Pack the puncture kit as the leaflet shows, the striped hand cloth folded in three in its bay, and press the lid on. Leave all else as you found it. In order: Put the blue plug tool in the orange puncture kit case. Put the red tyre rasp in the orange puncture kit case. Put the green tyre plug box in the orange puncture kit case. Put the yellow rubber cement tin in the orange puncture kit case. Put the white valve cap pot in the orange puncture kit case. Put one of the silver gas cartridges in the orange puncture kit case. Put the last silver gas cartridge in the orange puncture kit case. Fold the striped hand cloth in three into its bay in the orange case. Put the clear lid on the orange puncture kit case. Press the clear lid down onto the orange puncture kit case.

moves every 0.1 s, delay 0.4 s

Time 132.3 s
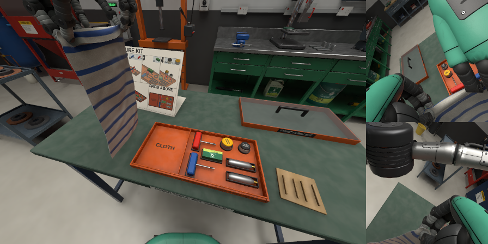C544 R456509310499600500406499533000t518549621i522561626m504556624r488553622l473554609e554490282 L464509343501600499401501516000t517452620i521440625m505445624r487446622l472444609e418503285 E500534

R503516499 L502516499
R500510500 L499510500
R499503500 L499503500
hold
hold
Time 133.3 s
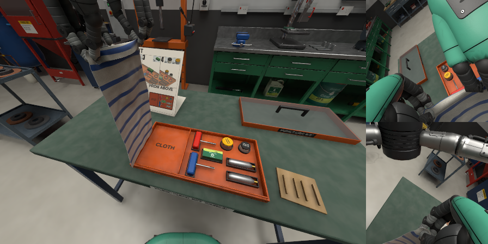C544 R464515308499600500406499533000t518549621i522561626m504556624r488553622l473554609e566492284 L472515341501600499401501516000t517452620i521440625m505444624r487446622l472444609e415506285 E500534

hold
hold
hold
hold
hold
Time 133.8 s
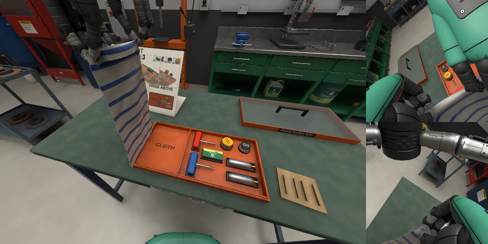C544 R464515308499600500406499533000t518549621i522561626m504556624r488553622l473554609e566492284 L472515341501600499401501516000t517452620i521440625m505444624r487446622l472444609e415506285 E500534

hold
hold
hold
hold
hold
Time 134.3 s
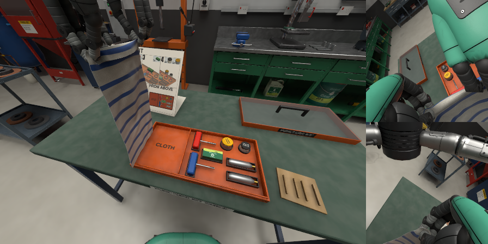C544 R464515308499600500406499533000t518549621i522561626m504556624r488553622l473554609e566492284 L472515341501600499401501516000t517452620i521440625m505444624r487446622l472444609e415506285 E500534

hold
hold
hold
hold
hold
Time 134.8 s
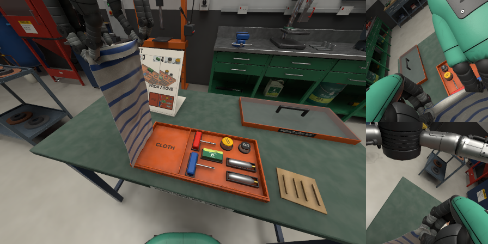C544 R464515308499600500406499533000t518549621i522561626m504556624r488553622l473554609e566492284 L472515341501600499401501516000t517452620i521440625m505444624r487446622l472444609e415506285 E500534

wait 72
R500507500 L501500499501499500500
R500514500 L502499498
R500511500
L501499499
hold
hold
hold
hold
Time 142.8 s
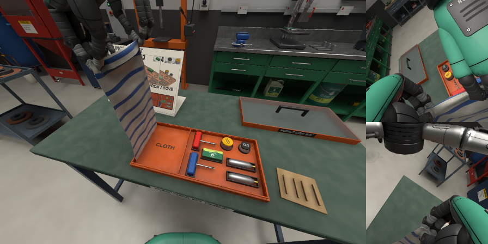C544 R464519308499600500406499533000t518549621i522561626m504556624r488553622l473554609e567494285 L472515341501600500401501516000t517452620i521440625m505444624r487446622l472444609e414506284 E500534

L500500500
hold
hold
hold
hold
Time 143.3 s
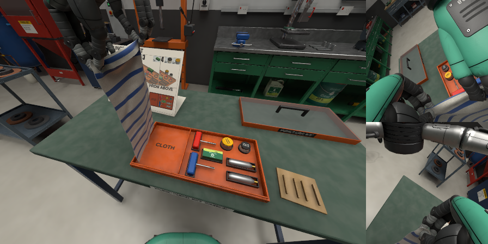C544 R464519308499600500406499533000t518549621i522561626m504555624r488553622l473554609e567494285 L472515341501600500401501516000t517452620i521440625m505444624r487446622l472444609e414506284 E500534

hold
hold
hold
hold
hold
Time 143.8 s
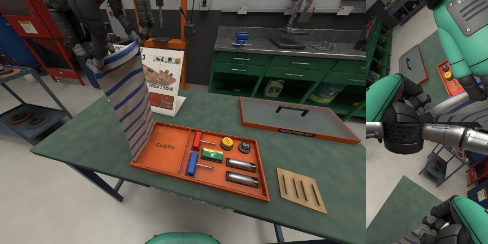C544 R464519308499600500406499533000t518549621i522561626m504555624r488553622l473554609e567494285 L472515341501600500401501516000t517452620i521440625m505444624r487446622l472444609e414507284 E500534

hold
hold
hold
hold
hold
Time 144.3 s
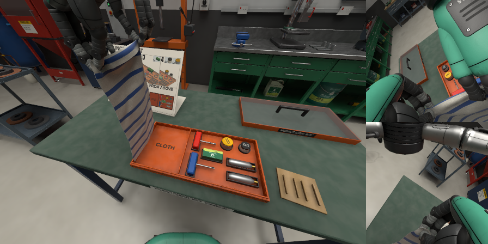C544 R464519308499600500406499533000t518549621i522561626m504555624r488553622l473554609e567494285 L472515341501600500401501516000t517452620i521440625m505444624r487446622l472444609e414507284 E500534

hold
hold
hold
hold
hold
hold
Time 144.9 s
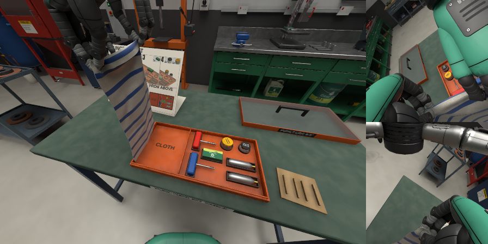C544 R464519308499600500406499533000t518549621i522561626m504555624r488553622l473554609e567494285 L472515341501600500401501516000t517452620i521440625m505444624r487446622l472444609e414506284 E500534

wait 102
R505502501 L505501501
R509504502e509501499 L509503503
R508508502e508501499 L508507502
R505511500 L504512500
R508517498 L506517498
R514522496 L512521497
R521526495 L519526496
R526528493e529510496 L525529494e497509502
R528529492 L529531494
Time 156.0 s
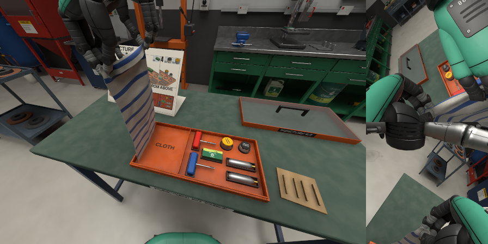C544 R467522309499600500406499533000t518549621i522561626m504555624r488553622l473554609e570495284 L475518341501600500401501516000t517452620i521440625m505444624r487446622l472444609e414508285 E500534

R527529492 L531530494
R526531492 L530530493
R526531491 L528529493
R525529492e525513490 L525529493e506508505
R521527494e520511491 L521527494e504506503
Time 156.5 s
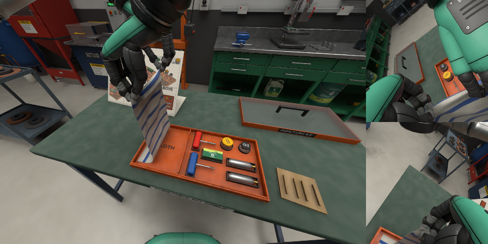C544 R478536306499600500406499533000t518549621i522561626m504555624r488553622l473554609e584500283 L486533339501600500401501516000t517452620i521440625m505444624r487446622l472444609e413513286 E500534

R504525499e503508501 L503525498
R486525504e487505511 L484524503
R474526505e477502516 L473526506500500500500
R470526504 L472527506
R471528504500500500500 L473528505
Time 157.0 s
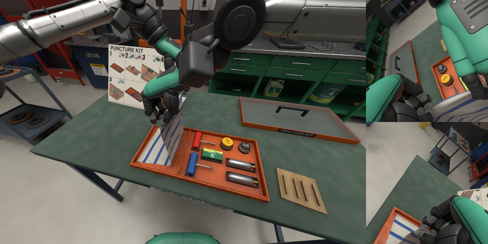C544 R491553303499600500406499533000t518549621i522561626m504556624r488553622l473554609e597508279 L500549336501600500401501516000t517452620i521440625m505444624r487446622l472444609e415519289 E500534

R473529506 L473528504
R473528507 L472527504
R472526507e470508513 L471526505
R473525506e472506511 L472525505e488509492
R478523505 L477525504e490508492
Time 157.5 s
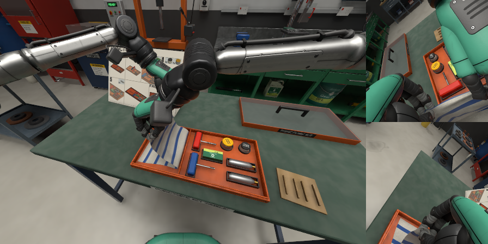C544 R480567305500600499406500533000t518549621i522561626m504556624r488553622l473554609e587511287 L489563338501600500401501516000t517452620i521440625m505444624r487446622l472444609e408526286 E500534

R493519501 L495523500e497507498
R510517497 L514522496
R520517496 L526521494
R522517495 L528519495
R521519494 L526521494
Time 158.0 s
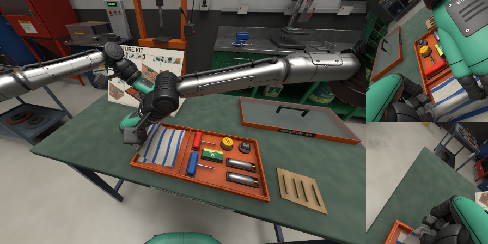C544 R466581308500600499405500533000t518549621i522561626m504555624r488553622l473554609e572515293 L474577341501600500401501516000t517452620i521440625m505444624r487446622l472444609e400532281 E500534

R520520493 L524522493
R520519493e516505495 L523521494
R518516494 L521520496
R512510497 L513513498
R505506498 L505507498m500504498
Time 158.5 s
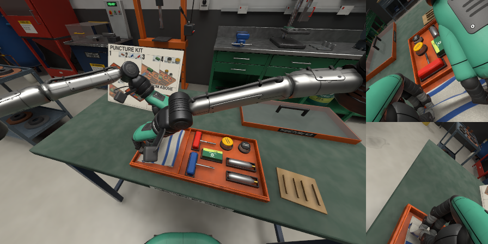C544 R474590306499600500406499533000t518549621i522561626m504555624r488553622l473554609e579519292 L485589338501600500401501516000t517452620i521440625m505444624r487446622l472444609e404536285 E500534

R502502499t499510496i498485495m500497499r500502500l500502500 L502502499t500490495i499513495m500502499r500498500l500498501
R503500499t498496501i499492497m500501500r500505500l500505500 L502502499t499504501i499506498m500498500r500495500l500495501
R505500499t497481504i499503499m500509501r500511500l499511500 L505501499t498519504i500495500m500490502r500491500l500490500
R506500499t497485504i499497499m500504501r500505500l500505500 L507501498t498515504i500499500m500495502r500494500l500495500
R507499499t498482502i500505500m500508501r500507500l500508500 L507500498t499517503i500493501m500492501r500493500l500492500e503497502
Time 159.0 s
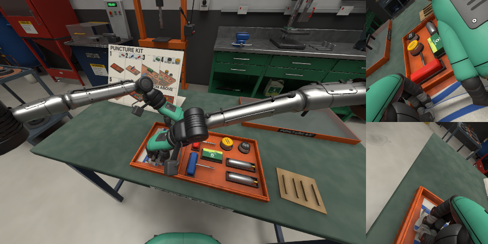C544 R482598304499600500406499533000t518549621i522561626m504555624r488553622l473554609e585522291 L493597336501600500401501516000t517452620i521440625m505444624r488447622l472444609e409540287 E500534

R507499499t500494500i500502500m500502500r500502500l500502500 L507500498t500505501i500498500m500498500r500492500l500498500e503496502
R506499499t500493500i500507500m500507500r500508500l500508500 L506499499t500507500i500493500m500493500r500487500l501493500
R506498499t501500500i500502500m500501500r500502500l500502500 L506499498t500501500i500499500m500499500r500492500l501499500
R508496499t500496500i500505500m500505500r500505500l500505500 L507497498t500504500i500496500m500496500r500491500l500496500
R510494498t500501500i500499500m500499500r500499500l500499500 L510494497t500498500i500502500m500501500r499499500l500502500
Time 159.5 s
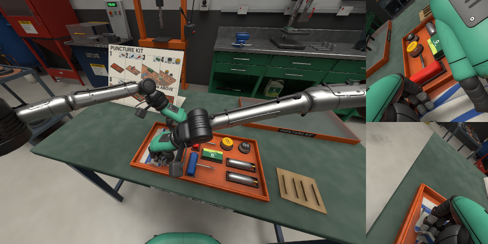C544 R485598303499600500406499533014t515532625i521561625m504562625r488561622l472563609e588522289 L496598335501600500401501516016t515469624i521437625m504437625r488439621l472435609e410540288 E500534

R511494497i500499500 L511495497r499502501
R510495497t500506499r500494500l500494500 L510497497r500507501
R506497499t501512497i500496499m500497499 L506498498m499500501r500504501
Rt500499500i500500501m500499500r500501500l500501500 Li500497501r500504500
Rt500496501i500501500 Li500496501m499497501
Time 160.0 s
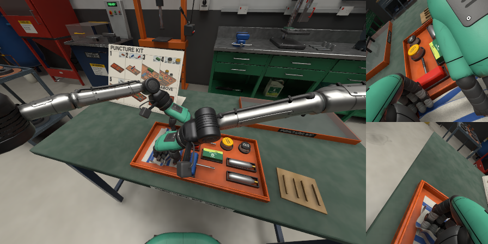C544 R489596302499600500406499533026t515526624i521567625m504568625r488568622l472570609e592521287 L500597334501600500401501516026t515474625i521433625m504433625r488427621l472430610e412539289 E500534

Rm500501501 Li500495501m500496501
Rm500501500
Li500494502m500495502
R501494500 L502494499i500493502
R502481500e504488495 L503481497m500495502
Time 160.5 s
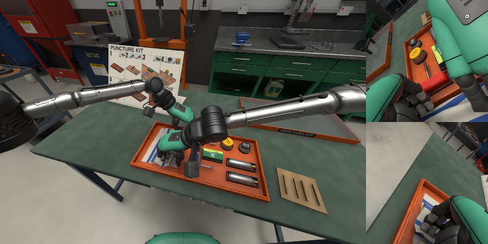C544 R491595302499600500406500533019t515531624i521565626m504565625r488565622l472567609e595521285 L502596334501600500401501516019t515472625i521438625m504437625r487434622l473432610e413538290 E500534

R503471499e504484493 L501469498500501500500i501494501m500498500
R503467497e506485491 L493461500500502500500i500501499m500501499e496483498
R502474497e505490493 L479460503500503500500i500503499m500502499e490483494
R500485499 L462461505500506500500i500504499e483485489
L450465506500508501500e481490488
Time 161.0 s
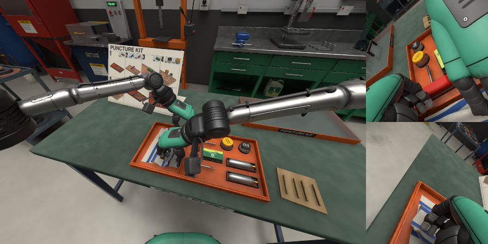C544 R492590302499600500406499533022t515529624i521565625m504566625r488566622l472568609e595519284 L503591333501600500401501516025t515472625i521431626m504433626r487434622l473432610e413537289 E500534

L447463507500509501500e483490488
L452466506499508501500e487491490
L461473504499507501500e491491492
L473483503499505501500
L487492502
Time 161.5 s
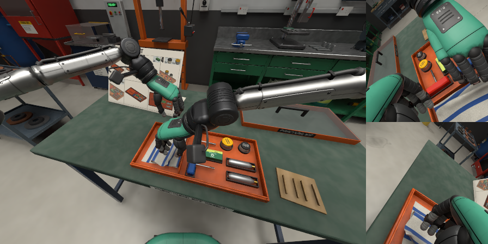C544 R492582301499600500406500533022t515529624i521565625m504566625r488566622l472568609e598514282 L486571335501600501403500525022t515472625i521435625m504434625r487434622l473432610e406530286 E500534

hold
L500500500
hold
Rt500498500i500501500m500501500r500501500l500501500 L505504499500499500500
L515514498500498500500
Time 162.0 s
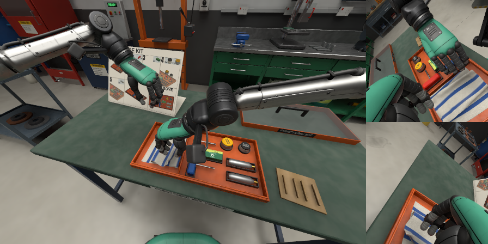C544 R492582301499600500406500533022t515529624i521565625m504566625r488566622l472568609e597514282 L471561337500600500406500534022t515472625i521435625m504434625r487434622l473432610e402526282 E500534

L526525497500497500500t500501500i500499500r500499500l500499500
R501500500 L535533496500496499500
R498504501 L540537496501496499500m500499500e512511509
R492512503t500501500 L542538497501495499500e516510511
R489519504t500501500 L539537497500495499500
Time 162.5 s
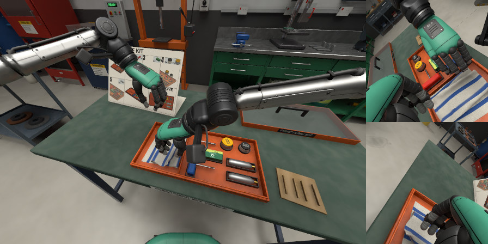C544 R492582301499600500406500533024t515527624i521566625m504566625r488567622l472569609e598514282 L475565337500600500405500532022t515472625i521435625m504434625r487434622l473432610e403527283 E500534

R491523504t501500500 L531536497500496499500
R494522502t500499500 L520532497
R497519500 L510526497501499500500
R499515499 L503520497
R499511500 L500515498
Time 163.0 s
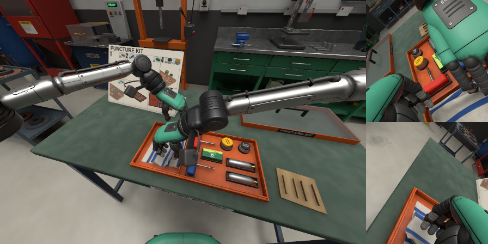C544 R489588303500600500406500533024t515527624i521566625m504567625r488567622l472569609e594516285 L495584335501600499403501524024t515473625i521434625m504433625r487433622l473431610e410534288 E500534

R499507501 L500510500
hold
hold
Rt500502500i500499500m500498500r500497500l500497500 Lt500497500i500502500m500503500r500503500l500503500
Rt500503500i500500501m500499500r500495500l500495500 Lt500495499m500501500
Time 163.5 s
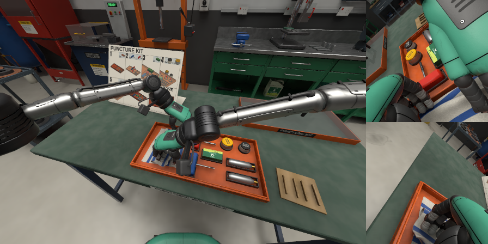C544 R488596303500600500406500533025t515526624i521566625m504567625r488567622l472569609e591521288 L499596334501600500403501523024t515473625i521434625m504433625r487433622l473431610e413540290 E500534

Rt501511497i500495499m500497499r500495500 L499500500t501487497i499506499m500504499
Rt500503500i500497500m500498500r500499500l501499500 Lt500498500i500501500m500501500
Rt500508498i500495498m500498499r500497500l501497500 Lt501492498i500505499m500503499r500505500l500505500
Rt499496502i500501501m500500501r500501500l500501500 Lt499506501i500499500m500501500r500500499l500501500
Rt500502500i500498500m500499500r500497500l500497500 Lt499502501i500501500m500502500r500502500l500503500
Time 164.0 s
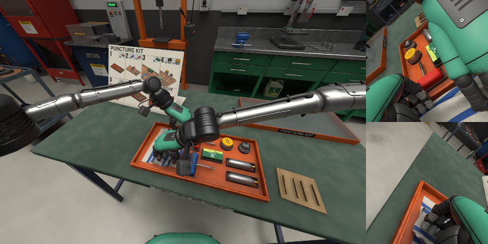C544 R488597303499600500406500533022t515529624i521566626m504565625r488564622l472565609e591521288 L499597334501600500403501523019t515469624i521436625m504435625r487436622l472434610e413540290 E500534

R499500500t501509497i500494499m500497499r500497500l500497500 L500500500t499503501i500499500m500499500r500503500l500503500e500497500
Rt500502500i500497500m500496500r500498500l500497500 L500501500t501491498i500504499m500502499e500497500
Rt500503499i500499500m500499500r500498499l500498500 Lt500498500i500503500m500503500r500502500l500501500
R500500500t501511496i500495498m500497499r500498499l500498500 Lt501493498i500502500m500502500r500502500l500501500
Rt503524490i499488495m500494497r500497500l500498500 Lt499504501i500498501m500500501r500499500l500499500
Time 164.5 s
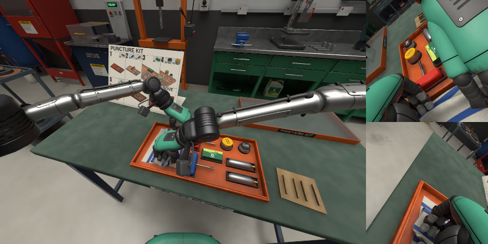C544 R488597303499600500406500533014t515534624i521562625m504563625r488561622l472563609e591521288 L499597334501600500403501523014t515467624i521439625m504438625r487438622l472437610e413540289 E500534

Ri499488496 Lt499500500i500499500m501500500r500502500l500502500
Rl500499500 Lt501493498i500504499m500502499r500502500l500503500
Rt503518491m500496498r500499500l500498500 L499499500t500499501i500503500m500504500
Ri500486495m501495499r500498500 Li500503501
Rt503518491l500498500 Li500499501m500499501r500502500
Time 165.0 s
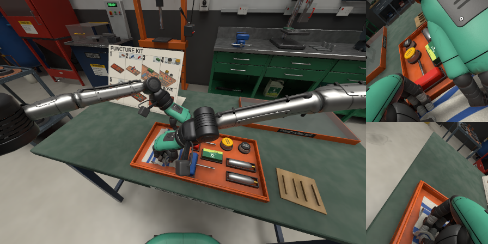C544 R488597303499600500406500533000t516544621i521558624m504558623r488557622l472559609e591522288 L499597334501600500403501523007t515462623i521440625m504440625r487442622l472439610e413540290 E500534

Ri499485494 Lt501489496i500506498m500502499r500503500l500503500
Rt502518491m500494498r500499500l500499500 Lt503477490i499512495m500506497r500504500l500504500
L499500500t503473487i499514494m500508496
Rl500499500
Rt503519491i499485494r500499500 Lt504476488m501504498
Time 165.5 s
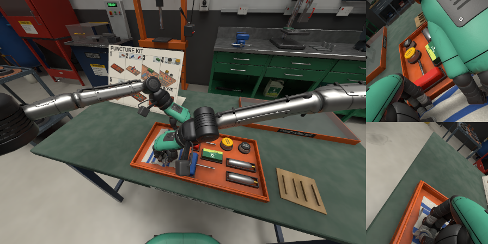C544 R488597303499600500406500533000t516546621i522558625m505557624r488555622l472557609e591522288 L499597334501600500403501523004t515462624i521443625m504442625r487445622l472443610e413540289 E500534

Lm501505498
L500499500i499515494
R500499500i499484494
L500498500
R500497500 L500497499t504476488r500501500
R500494500l500499500 L501494499
R499492500m500494498 L501492500
R499492500e500494499 L501491501
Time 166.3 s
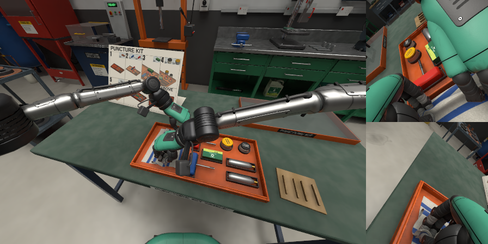C544 R488597303499600500406500533000t516546621i522559625m504557624r488553622l472555609e591522288 L499597334501600500403501523000t515457623i520444625m504446624r487448622l472446610e412540289 E500534

R500492499t502519491r500499500e501492498 L500491501
R500493499m501494497 L500492500
R500495499 L500494500
Rt502520490i498483493
hold
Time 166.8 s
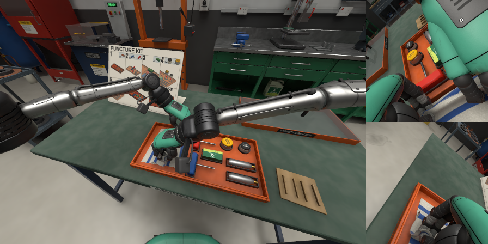C544 R487594303499600500406499533000t516546621i522558625m504556624r488553622l472554609e591520287 L499594334501600500403501523000t515456623i520444625m504446624r487449622l472446610e412538290 E500534

hold
hold
hold
hold
hold
hold
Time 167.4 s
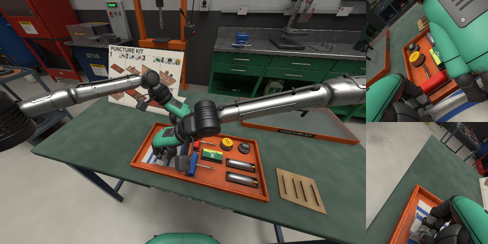C544 R488592303499600500406500533000t517546621i523559626m504556625r488553622l472554609e591519287 L499592335501600500403501523000t515456623i520444625m504446624r487449622l472446610e412538290 E500534

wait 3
R499502500 L500502500
R498505500 L499505500
R496506500 L496507500
R494505501 L494506501
R493505501 L493505501
R493505501 L493505501
R495505501 L493505502
R496505501 L494505502
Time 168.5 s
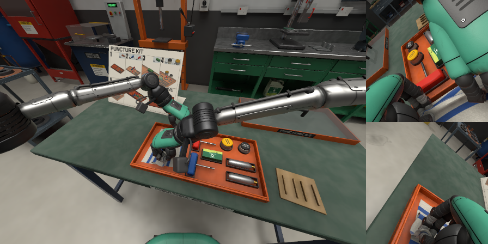C544 R486594304499600500406500533000t517546621i523559626m504556625r488553622l472554609e590520288 L498594335501600500403501523000t515456623i520444625m504446624r487449622l472446610e412539289 E500534

R497504501 L496504501
R498502500t502519490 L498503500
R500501499t501513494i498487495m500495498r500501500l500501500 Lt503483493i500512496m500503499r500498500l500499500
R502500499t499498500i498495498m500500499r500505500l500505500 L501501500t501497499i500504499m500499501r500494500l500495500
R504500499t499487503i499502500m500505501r500508499l500508500 L504501499t500510501i500495500m500493501r500492499l500491500
